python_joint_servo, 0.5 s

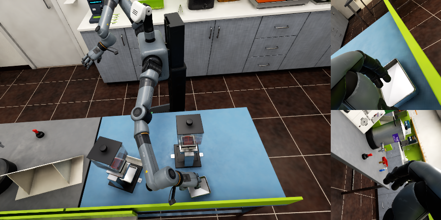R joints 148 69 -119 132 -114 46 -127, 477 -49 1018, 54 -25 -80, 66 72 22, 86, tips 16 -4 124, 28 98 125, 6 98 124, -17 98 121. L joints 41 65 126 35 -108 -82 88, 19 836 809, 0 0 -100, 100 1 0, 46, tips 17 -15 124, 26 -78 125, 6 -78 125, -15 -78 121. Torso joints 529. Base. Camera 118 1031 1707, -7 -62 -78, -98 20 -7
right.servo_j([2.584, 1.202, -2.080, 2.310, -1.998, 0.810, -2.216])
right.gripper.move(0.086)
right.move_thumb(0.016, -0.004, 0.124)
right.move_index(0.028, 0.098, 0.125)
right.move_middle(0.006, 0.098, 0.124)
right.move_ring(-0.017, 0.098, 0.121)
left.servo_j([0.718, 1.135, 2.206, 0.616, -1.881, -1.436, 1.535])
left.gripper.move(0.046)
left.move_thumb(0.017, -0.015, 0.124)
left.move_index(0.026, -0.078, 0.125)
left.move_middle(0.006, -0.078, 0.125)
left.move_ring(-0.015, -0.078, 0.121)
torso.move(0.529)
base.move(0.000, 0.000, 0.000)

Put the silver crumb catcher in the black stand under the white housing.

right.move_index(0.028, 0.097, 0.124)
left.servo_j([0.658, 1.119, 2.239, 0.564, -1.854, -1.420, 1.582])
left.gripper.move(0.034)
left.move_thumb(0.017, -0.022, 0.124)
left.move_index(0.025, -0.070, 0.125)
left.move_middle(0.006, -0.071, 0.125)
left.move_ring(-0.015, -0.070, 0.121)
